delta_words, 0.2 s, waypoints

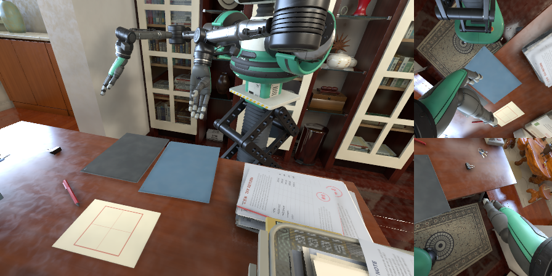R -358 273 880, 32 94 13, -88 34 -33, 30, tips 55 104 75, 27 144 96, 5 153 102, -18 145 97, -40 121 88. L -20 232 602, -25 54 -80, -16 -84 -52, 96, tips 15 12 123, 21 -106 124, 4 -106 125, -12 -107 122, -28 -104 102. Camera 446, 2 51 86, 100 -5 0

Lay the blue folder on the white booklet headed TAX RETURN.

R right 0 open 1t500500500i500500500m500500501r500500500l499502497 L left 1 up 4 tipnear 3 ccw 1 tipleft 1
